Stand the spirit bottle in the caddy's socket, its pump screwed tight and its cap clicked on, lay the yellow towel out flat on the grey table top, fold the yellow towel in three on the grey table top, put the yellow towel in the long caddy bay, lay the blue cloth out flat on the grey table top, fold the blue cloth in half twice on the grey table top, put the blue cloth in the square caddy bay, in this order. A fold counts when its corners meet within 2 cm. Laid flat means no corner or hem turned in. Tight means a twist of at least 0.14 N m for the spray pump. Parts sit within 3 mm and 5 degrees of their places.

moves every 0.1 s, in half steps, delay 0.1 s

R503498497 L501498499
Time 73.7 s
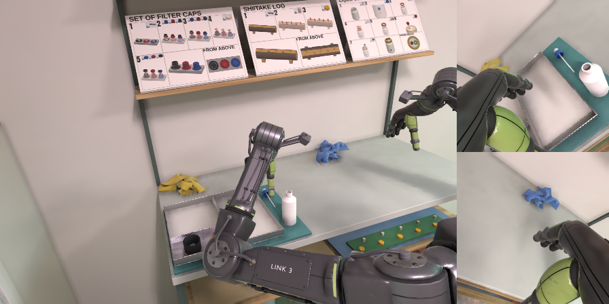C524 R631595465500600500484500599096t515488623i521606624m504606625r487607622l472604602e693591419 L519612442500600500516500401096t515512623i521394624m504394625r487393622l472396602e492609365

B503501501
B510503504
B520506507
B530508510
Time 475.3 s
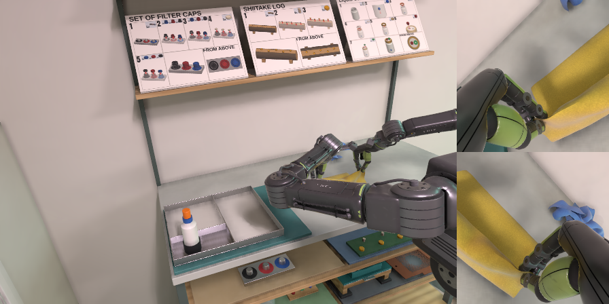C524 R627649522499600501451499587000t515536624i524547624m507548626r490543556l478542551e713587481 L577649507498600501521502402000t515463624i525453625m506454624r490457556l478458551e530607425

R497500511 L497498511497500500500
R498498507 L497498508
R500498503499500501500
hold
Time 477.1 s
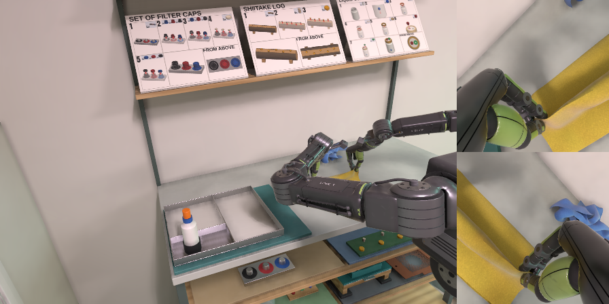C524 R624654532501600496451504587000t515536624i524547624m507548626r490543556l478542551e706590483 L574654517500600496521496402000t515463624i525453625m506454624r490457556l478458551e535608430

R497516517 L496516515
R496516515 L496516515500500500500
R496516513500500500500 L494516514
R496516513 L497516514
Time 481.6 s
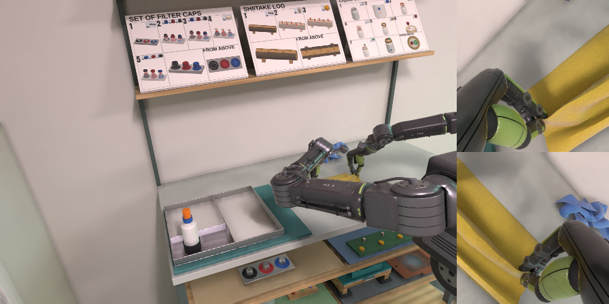C524 R625659530502600496451504587000t515536624i524547624m507548626r490543556l478542551e706591483 L574658516500600497520497402000t515463624i525453625m506454624r490457556l478458551e535610429

R497506508 L498508507
L500502503
hold
hold
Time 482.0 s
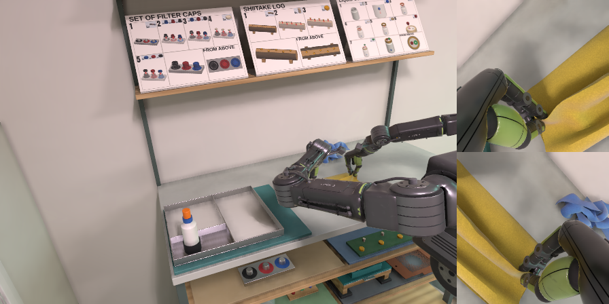C524 R624661533501600495451505587000t515536624i524547624m507548626r490543556l478542551e704593483 L573661518500600496520496402000t515463624i525453625m506454624r490457556l478458551e537611430

R501498499
hold
R500500503 L500500503e506510506
R498504507499500499500 L498504510499500501500
R497506511 L498506513497500500500
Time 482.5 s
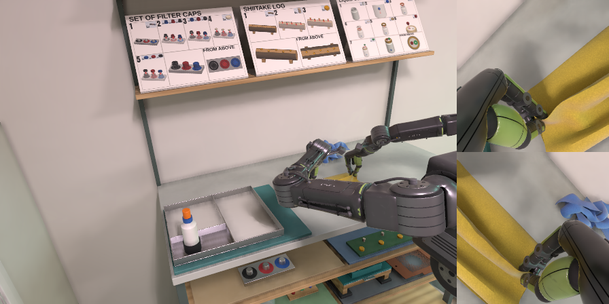C524 R624661533501600496451504587000t515536624i524547624m507548626r490543556l478542551e704593483 L573661518500600496520496402000t515463624i525453625m506454624r490457556l478458551e537611430

R494504514497500500500 L496502515
R494508514 L494506514497500500500
R496508515497500500500 L494506514497500500500
R497506511 L496502510499500499500
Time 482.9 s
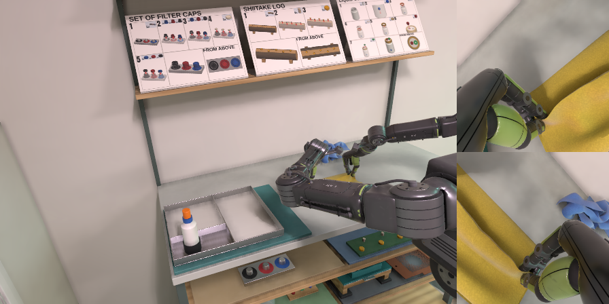C524 R623663536502600493451507587000t515536624i524547624m507548626r490543556l478542551e701595483 L572663522500600494520494402000t515463624i525453625m506454624r490457556l478458551e539612433

R499500504499500499500
hold
R500496497
L501498499
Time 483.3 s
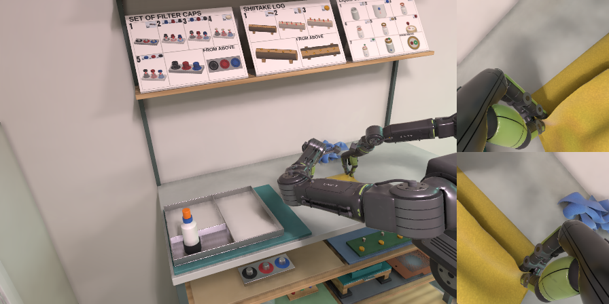C524 R622664538503600492451508587000t515536624i524547624m507548626r490543556l478542551e699596484 L572663523501600493520493402000t515463624i525453625m506454624r490457556l478458551e541612434

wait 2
L500498497
hold
Ri494486493m497484490 Lt504465483i493515493
Rt502520492i498497498m499496495r500499502l500499501 Lt502479491i497504498m500502497r500501502l500501501
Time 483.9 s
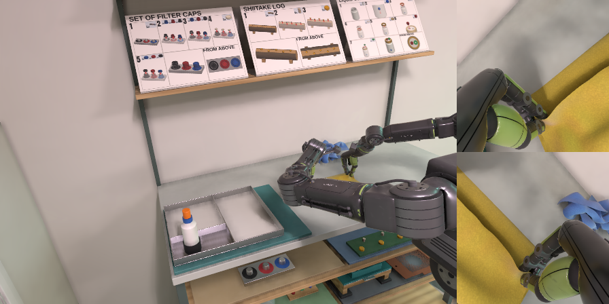C524 R622664538503600492451508587000t515536624i524547624m507548626r490543556l478542551e699596484 L572663523501600493520493402000t515463624i525453625m506454624r490457556l478458551e541612434

Rt500494499i502518502m500520500r500499504l501498505 Lt500506500i500482503m501478502r500504504l500501503
Rt500474500i501535501m500531500r500498508l501498508 Lt500527501i502465502m500467502r500502508l501503506
Rt500467501i499537500m499534500r500499505l501498506 Lt499533501i499469500m499465501r500501507l501502507
Rt500477500i498520499l500499504 Lt499524500i499479498m499479499
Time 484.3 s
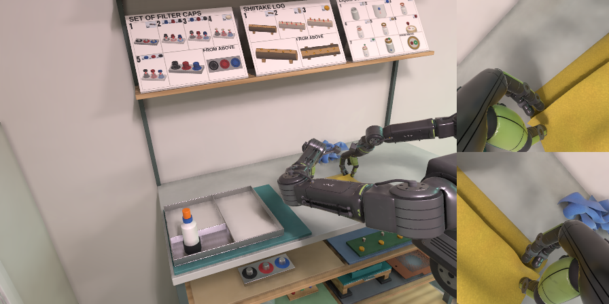C524 R622664538503600492451508587033t515523624i526571627m507571626r490541562l479540557e699596484 L572663523501600493520493402033t515477625i526428628m507429626r490460562l478461556e541612434

Rt500492500i498508499r500500502 Lt500509499i498491498r500500502
Rm500502500 Li499496499r500500501
Ri500501500r500500502l500500501 Lr500500501
Rr500500502
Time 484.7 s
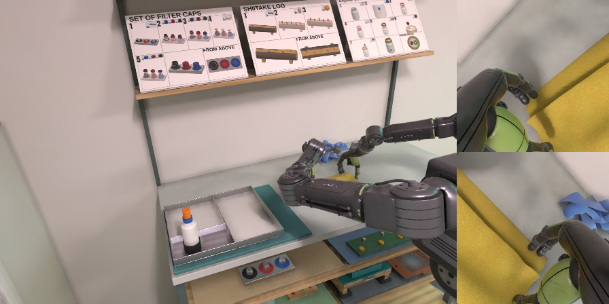C524 R622664538503600492451508587063t515508625i523586625m506586625r490540565l479539559e699596484 L572663523501600493520493402063t515492624i524414625m506414625r490460566l479461559e541612434

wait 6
R501490496501502501500t500503500i500498500m500499500 L500492497t500499500i500501500m500501500
R501482496504502501500t500508500i500496500m500496500r500500498l500501498 L501484496503498500500m501500500
R503476494507500502500t500504500i500498500m500498500r500500499l501500500 L502478493506498500500t500493500i500503500m500503500r500500499
R503476492507500502500t500511499i500494500m500494499r500500498l500500498 L503476492507500502500t500496500i500504500m500504500r500500501
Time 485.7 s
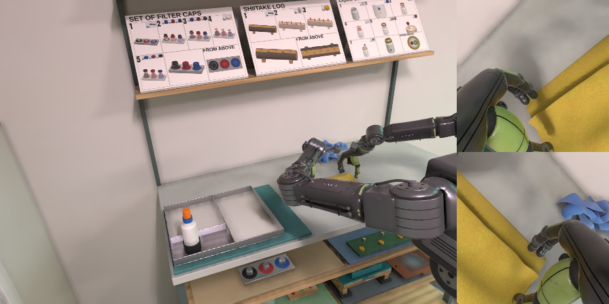C524 R622662538502600493451507587058t515511625i524584625m506584625r490540566l478539559e700595484 L572662523501600494521494402062t515492624i524415625m506415625r490460566l479461559e540612433

R504482487506502503500t500502500i500498500m500498500r500500501l500500501 L504480487507500502500t500490500i500505500m500505500r500500499
R507490482504502501500t500509499i500494500m500495500r500500499l500500499 L507488482t500498500i500504500m500504500r500500501
R512494475504500501500t500497500i500499500m500499501r500500502l500500501 L509494475503500500500t500494500i500503500m500503500r500500499
R513494468504498501500t500498500m501500500 L512496469504500501500t501487498i500508499m500507499r500500497l500499498
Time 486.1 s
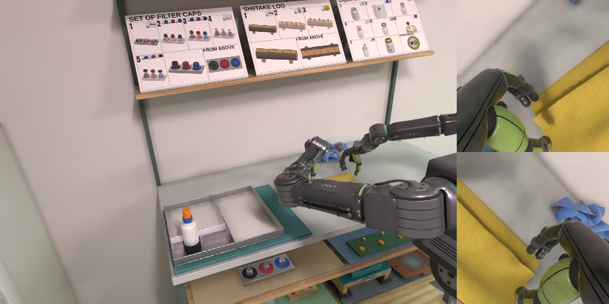C524 R623659536500600498452502588046t515518624i524579625m506580625r490540565l479539559e703593483 L572659521500600498521498402049t515484624i524420625m506420625r490460566l479461559e537611431

R513498468503500500500i500499500m500499500 L512500466504500501500t500498500i500502500m500502500r501500500l500499500
R509502469t500500501i500499500m500499500 L513504468t500494499i500505500m500505499r500500498l500500498
R509512472500500500500t500505500i500497500m500497500r500500499 L510510473t499507501i500499501m500499501r500500502l500500501e492502491
R509518475t500501500i500499500m500500501r500500499 L510518479i500499500
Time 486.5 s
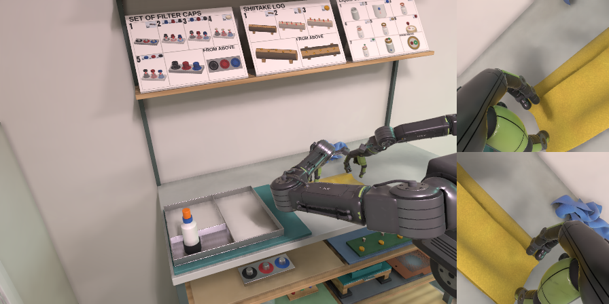C524 R626659529500600500452500588046t515516624i524577625m506578625r490540566l478539559e708592482 L575659515499600501521501402039t516478624i524425625m506424625r490460564l479460558e534613428

R506522483m500499500r500499500 L506520486m500499501
R502520493m500499500r500500501 L503520492t500502500
R500516497 L500516494
R500512497 L500512497
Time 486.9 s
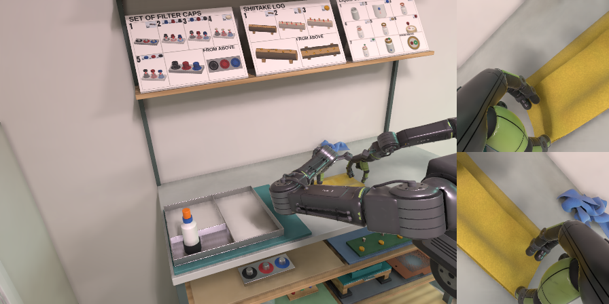C524 R627663526500600500452500588044t515518624i524576625m506577625r490540566l478539559e710594482 L576663512499600501521501402044t515483625i524424625m506424626r490460566l478460559e533614426

hold
R500500500
hold
hold
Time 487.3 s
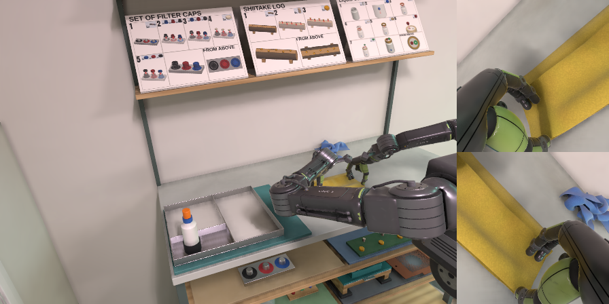C524 R627665526500600500452500588044t515518624i524576625m506576625r490540567l478539559e710595482 L576665511500600501521501402044t515483624i524424625m506424626r490460566l478460559e533615426

R501498496t500501500i500499500m500499500 L499500499t500499500m500501500
R501500496 L499502499
Rt500506499i500497499m500497499r500500499 L499504499t501494499i500502500m500503499
R501500499t500501500i500499500m500499500 L500502500t500497500i500503500m500502500
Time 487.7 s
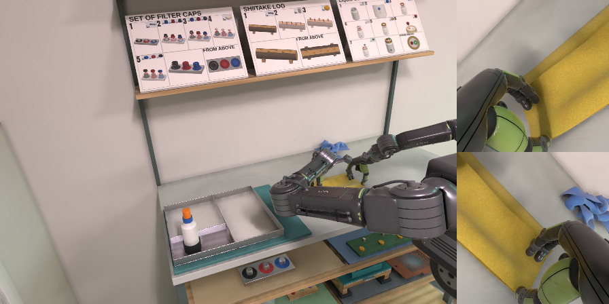C524 R627666526500600500452500588042t515518624i524575625m506575625r490540567l478539559e710596482 L576665512500600501521501402043t515482624i524424625m506425626r490460566l478460559e533615426

R503500497t500507499i500496499m500497499r500500499 L500502500t500493499i500503500m500504499r500500499
Rt500499500i500501500m500501500 L500502500t500501500m500501500r500500501
R501500496t500506499i500497500m500497500l500500499 Lr500500501
Rt500497501i500500501m500500501r500500501l501500500 Lm500499500
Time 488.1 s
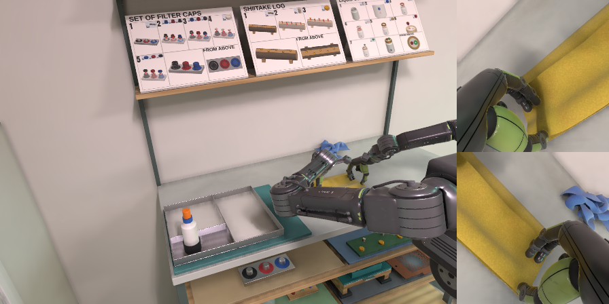C524 R627666526500600500452500588036t515523624i524573625m506574625r490540566l478539559e710596482 L576666512499600501521501402035t515478624i524427625m506428625r490460566l478460559e534616426

hold
Ri500501500l500500501 Lm500499500
Rt500499500 L501498499r500500499
R501500499 L501500499
R501504499 L501504499
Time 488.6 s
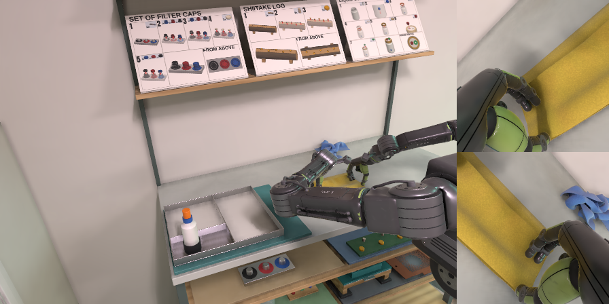C524 R627666526500600500452500588037t515521625i524573625m506573625r490540566l479539560e710596482 L576667512499600501521501402038t515480624i524427625m506427625r490460566l478460559e534616426

R501506499 L500506497
R499504499 L500504497
R500504497 L500504497
R500506497 L500504497
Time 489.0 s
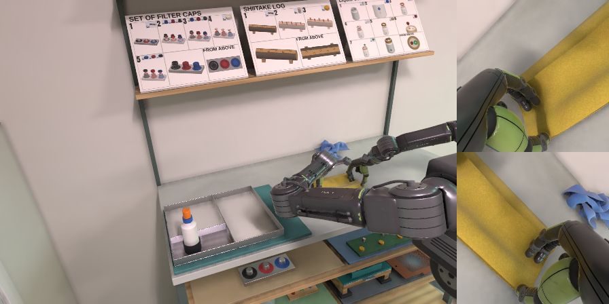C524 R627668526500600500452500588037t515521625i524573625m506573625r490540567l478539560e710597482 L576668512500600501521501402038t515480624i524427625m506427625r490460566l478460559e534617426

R500506497 L500506497
R500506497
L500506497t500495500i500502500m500502500r500500499
R500506497 Lt501491499i500504500m500504500r500500497l500500497
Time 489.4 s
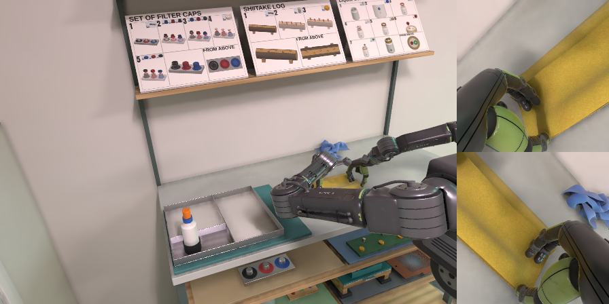C524 R627668526500600501452499588037t515521625i524573625m506573625r490540567l478539560e710597482 L576668512499600501521501402038t515480624i524427625m506427625r490460566l478460559e534617426

R501508496 Lt501490499l501500497
L500506497t500494499i500504499m500503500r500500497
Lt500498500i500503500m500502500r500500497l501499498
Rm501501501 Lt499501500i500502500l500500498
Rm501502501 Lt499502500r500499498l500499498
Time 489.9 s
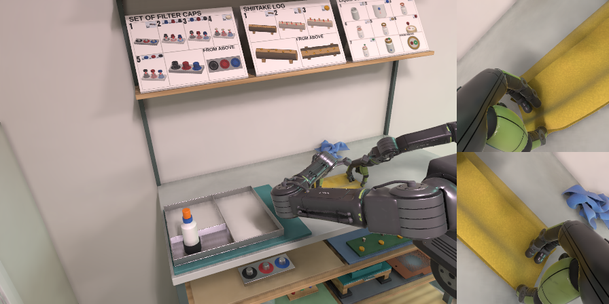C524 R627668526499600501452499588037t515521624i524573625m506572625r490540567l478539560e710597482 L576668512500600501521501402026t516472623i524431625m506430624r490460561l479460555e534617426

Lm500501501r500499500l499500500
Lt499502501l500500501
Rm500502502 Lt500503501i500499500m500499501r500500502
Lt500505501i500496500m500497501r500501503l500500502
Lt500506500i500495500m500496500r500502503
Li500495500m500495500r500501503l500500502
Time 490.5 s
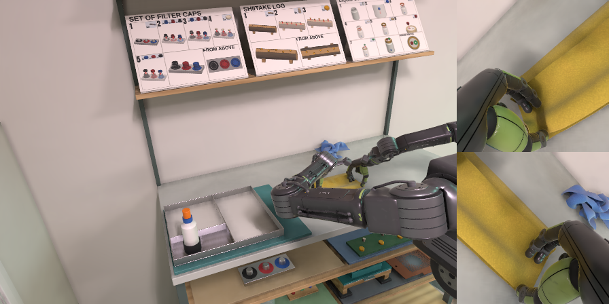C524 R627668526499600501452499588037t515521624i524573625m506572625r490540567l478539560e710597482 L576668512499600501521502402032t515476624i523430625m506430625r490460563l478460556e534617426

Lt499505500m500495501r500500503l501501503
Li500496501
Rm501503501 Lm500496502
Lt500503501i501497501m500495502
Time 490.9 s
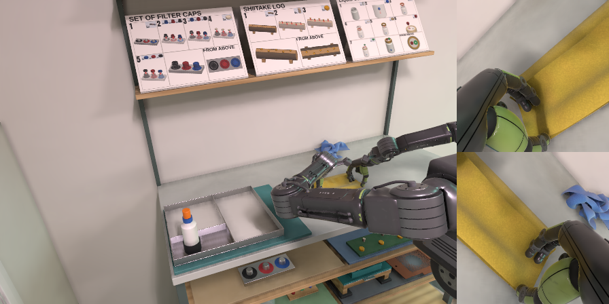C524 R627668526499600501452499588037t515521624i524573625m506573625r490540567l478539560e710597482 L576668512500600501521501402039t515481624i523427625m506427624r490460566l479461559e534617426

hold
Rm500503502 Lt500499500
hold
Lm500496502
Lt500499500i500497500
R500506497500500500500 L499508499500500500500
R501506496501500501500 L499508499501500501500m500495502
R501508496501500501500 L499506496503500500500
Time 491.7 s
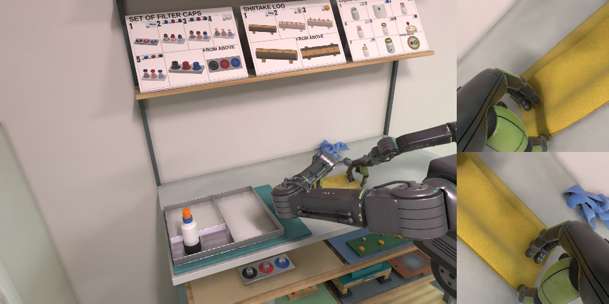C524 R627668526499600502452498588037t515521624i524573625m506573625r490540567l478539560e710597482 L576668512499600502521502402041t515481624i524425625m506427625r490460566l479461559e534617426

R501508496501500501500 L499506496503500500500i501499500
R501506496501500501500
Li500502500
hold
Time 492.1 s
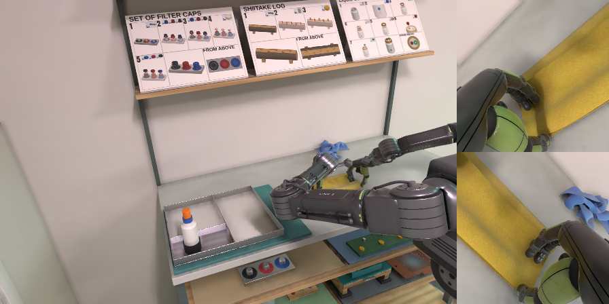C524 R627668526498600504452496588037t515521624i524573625m506573626r490540567l478539560e711598482 L576668512499600505521505402042t515481624i524424625m506425626r490460566l479461559e534618425

Rt501499500
Lt500499500
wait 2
Rt500504500i500496500m500495500 L499506499500500500500t500495500i500505500m500504500
Rm500494500 L499506499501500501500m500505500
Rt500504500i500496500 Lt500495500i500505500m500505500
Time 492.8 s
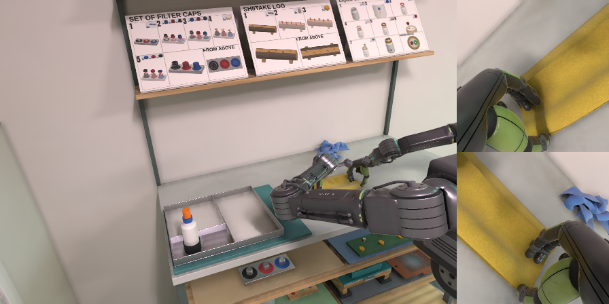C524 R627668526497600504452495588034t515522624i524571625m506571626r490540567l478539560e711598482 L576668512499600505521505402037t515479625i524428626m506427626r490460566l479461559e534618425

Rt500504500i500496500m500494500 Lt500495500i500505500m500506500
Rt500504500i500496500m500494500 Lt500494500i500505500m500505500
Rt500504500i500496500 Li500506500m500506500
Rt500505500i500496500m500499500 Lt500493500i500506500m500506500
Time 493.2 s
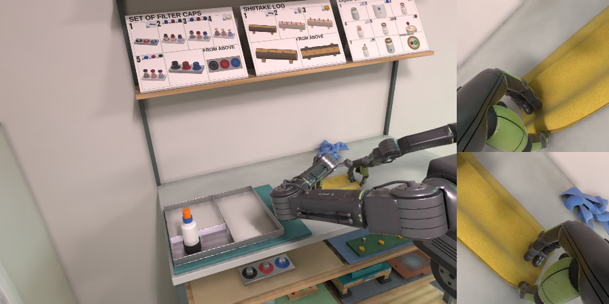C524 R627668526497600504452495588026t515525624i524566625m506566626r490540567l478539560e711598482 L576668512499600505521506402029t515477625i524434626m506433626r490460566l479461559e533618425

Rt500505500i500496500 Lt500493500i500506500m500506500
Rt500506499i500495500 Lt500492499i500506499m500506499
Rt500507499i500495500 L500506497t500491499i500506500m500507499
R501506499i500495500 Lt500491499i500505500
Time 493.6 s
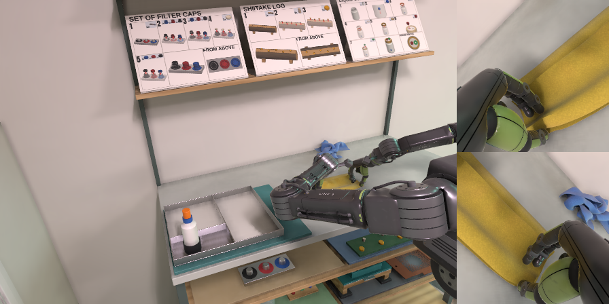C524 R627668526497600504452495588021t515527625i524561625m506567626r490540567l478539560e711598482 L576668512498600505521506402019t515474625i524442625m506438626r490460566l479461559e533618425

Ri500495500 Lt500496499i500505500m500506500
Rt500505500i500495500 Li499506500m500506500
Ri500495500 Li499506500m500506500
Rt500505500i500494500 Li500507498m500500499
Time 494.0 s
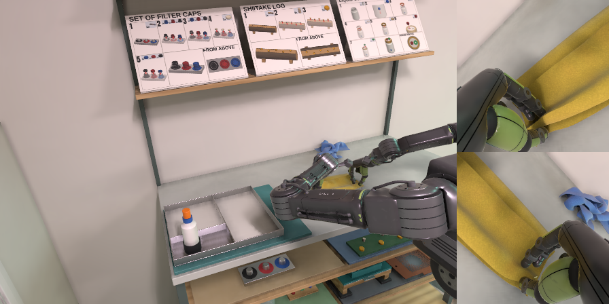C524 R627668526497600504452495587014t515531625i524555626m506566626r490540567l478539560e711598482 L576668512498600506521506402012t515472625i524447626m507443626r490460566l479461559e533618425

Rt500507499i500494499 Lt501484496i498507497m499506497r500499499l500500499
Rt500507499i500493498 Lt503471490i496511495m499512494r500500497l500500498
Rt501508498i499495498m500496499r500500499 L500506497t505463483i495515492m499517491l500500497
Rt502519493i497491496m500490496r500500497l501500498 Li495517492r500500497
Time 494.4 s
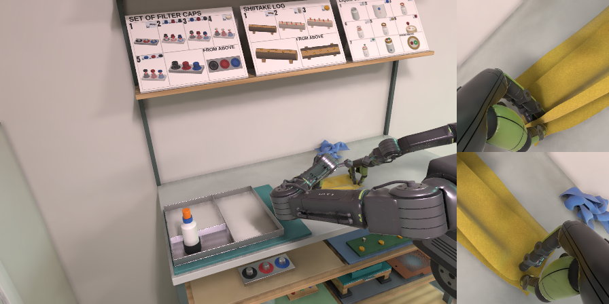C524 R627668526497600504452495588008t515535625i525549625m506566626r490540566l478539560e711598482 L576668512498600506521506402004t514467624i523450625m506447624r490460564l479461558e534618425

Rt504530486i495486494m499485494 L497506497t505466484r500500497l501499498
R501506499t505531484i495485493m499486494r500500497l501500497 Lm503512493r500500497l501499498
Rt505522488i496486493r500500497 Lt505465484r500500497l500499498
Rt506520490i498486493r500500497l501500497 Li494518492m503512494r500500497l500500498
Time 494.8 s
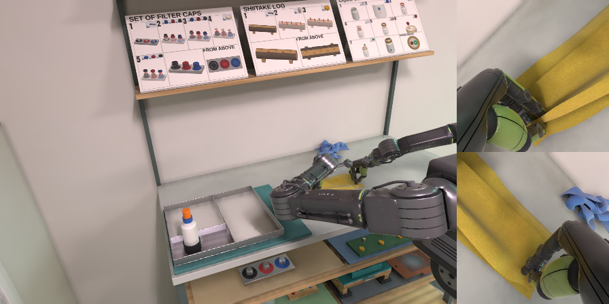C524 R627668526497600504452496587000t512548620i520545624m506556622r490540563l479539557e711598482 L576668512499600506521506402002t515467624i525450625m502450623r491460561l479460555e533618425

Rm500492497r500500497 Ll500500498
R500498497500500500500t502493505i502504502m501501504r500500504l500500504 L501498499500500500500t504464483i494518491m502513493r500499498l500499498
Rt502493505 Li494518491m500514492l500499498
Rt502496504m500499502 Lt505463483r499499498
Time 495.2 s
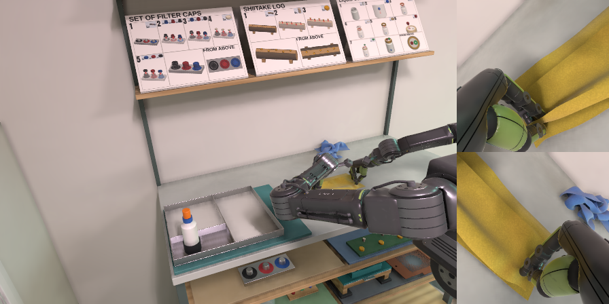C524 R627668526497600504452496588000t513547622i523545624m506556624r490540563l479539557e711598482 L576668512499600506521506402002t515467624i523451625m504450624r491460558l479459552e533618425

Rt502500502m500496501 L500500497r499499499l500499499
Rt502500501r500500501 Lt504462483m499515492r499499499
Rm500495500 Lr500498499
Rm500493499 Lt504462482
R500504497
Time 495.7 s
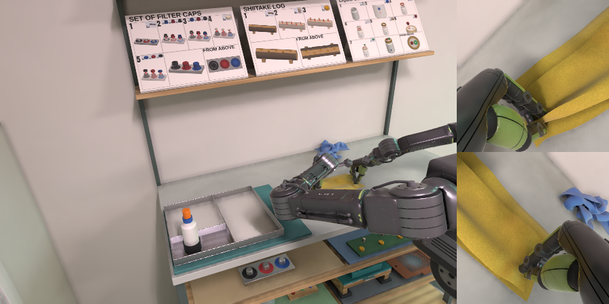C524 R627668526497600504452495588000t514546624i524547625m507554626r490540566l479539560e711598482 L576668512499600506521506402002t516467625i525451625m506450625r490457556l478458551e533618425

Rt501501500m500493499 L500504500t503463483i492517491
Rt502509496i498495498m499493496r500500499l500500499 Lt502473489i495510495m499508495r500501502l501501502
Rt504522490i496490495m498487492r500500497l500500497 Lt500489497i498497500m500497499r500501504l501503504
Rt505532482i494485492m498482488 L500502497t499499500i499489501m501491501r500502508l501502507
Rm499483490r500500497l501500497 Li499490500m501491501
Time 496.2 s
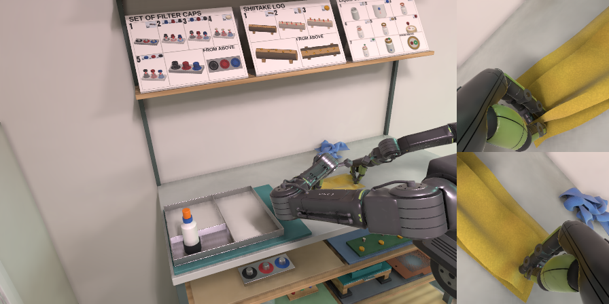C524 R626668526497600504452495588000t514547624i524545624m505552626r490540565l479539559e711598482 L576668512499600506521506402003t516466625i525448626m505448624r490458558l479459553e534618425

Rt505527485r500500497l501500497 Li499492499m501493501r500501505l500500503
Rr500500497 Li499495499m501495501l500500502
Rr500500497l500500498 Lt499500499
Rr500500497l500500498 Lt499506499i500496500m500492500
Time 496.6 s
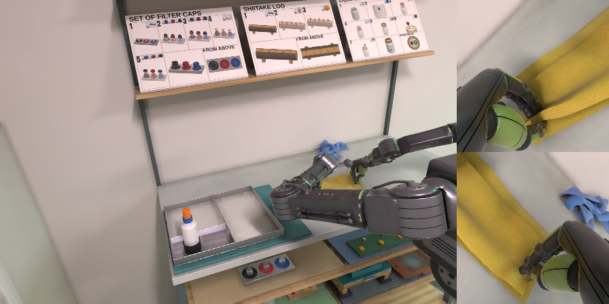C524 R627668526497600504452495588000t515551622i523545624m506551625r490540561l480539555e711598482 L576668512499600506521506402012t515466625i523438625m507440625r490460565l479460559e533618425

Rl500500498 Lt499508499i501498500m500492500
Rr500501498l500501498 Lm500492501
hold
Rr499501499l500501499 Lt500507501i500494501m499491501
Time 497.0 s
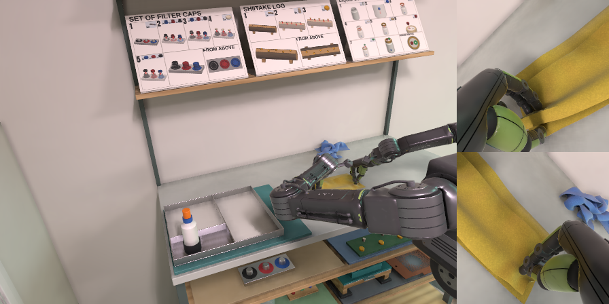C524 R627668526497600504452495588000t515551622i523545624m506551625r491540558l479540553e711598482 L576668512499600506521506402023t514472623i524436625m507433624r490460566l479460559e533618425

Rr499501499l500501499 Lt501505501i500493501m499491501
Li500495500
Rr500501499l500501499
Rr500502499 Lt501508501i500495500m500493501
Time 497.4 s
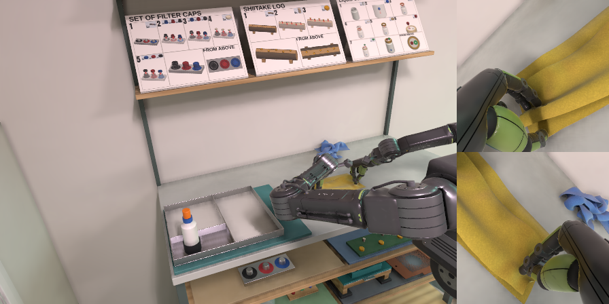C524 R627668526497600504452495588000t515551622i523545624m506551625r490541557l479541551e711598482 L576668512499600506521506402033t515475624i524430626m506426625r490460566l479460559e533618425

Lt501509500i500496500m500494500
Lt501510500
Lt500508500
Lm500498500
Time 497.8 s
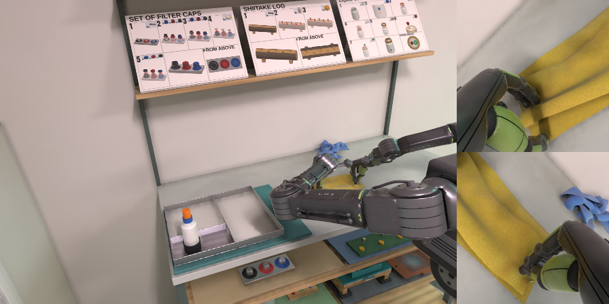C524 R627668526497600504452495588000t515551622i523545624m506551625r490543556l478542551e711598482 L576668512499600506521506402043t515481624i524426625m506420625r490460566l479460559e533618425

Lt500495500i499503500m500502500
Lt501486498i499506499m500506499r500500498l500500498
Lt502477496i499510498m500511498r500500497
Lt501480495i499509498m500510498r500500497l500500497
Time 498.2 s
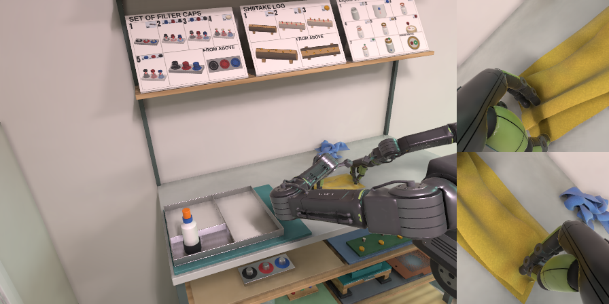C524 R627668526497600504452495588000t515551622i523545624m506551625r490543556l478542551e711598482 L576668512499600505521506402038t515478624i523428625m506422625r490460565l479460559e533618425

Lt500492498i500505499m500506499r500500497
Lt499502502i500501501m500502501r500500497l501500498
Lt499506503m500499501r500500497l501499498
Lt499506503i501499501r500500497l500500498
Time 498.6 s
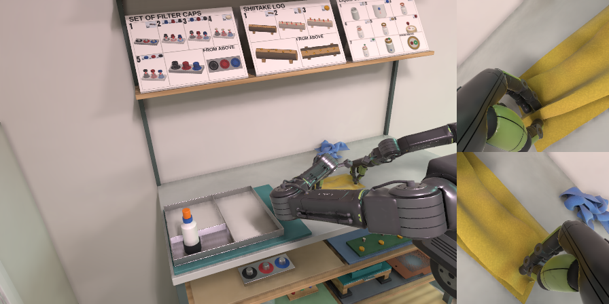C524 R627668526497600504452495588000t515551622i523545624m506551625r490543556l478542551e711598482 L576668512499600505521506402014t516462621i523436624m506431623r490460561l479460556e533618425

Li501500501m500500501r500499498l500500498
Ll500499499
Lr500499501l500500501
Li500501500r500500502l500500502
Lt500501500r500500503l500501502
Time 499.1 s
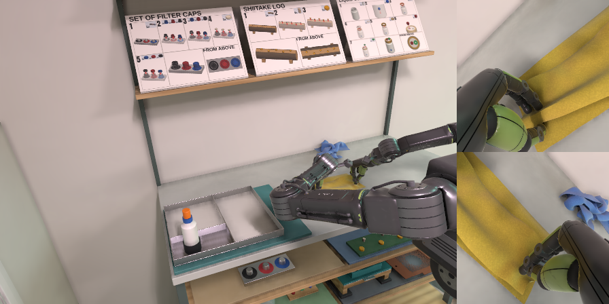C524 R627668526497600504452495588000t515551622i523545624m506551625r490543556l478542551e711598482 L576668512499600506521506402019t515468624i524436625m506431625r490459559l479460554e533618425

Lr500500503l500500502
hold
Lt500502500r500500502l500500502
Lt500502501i500499500
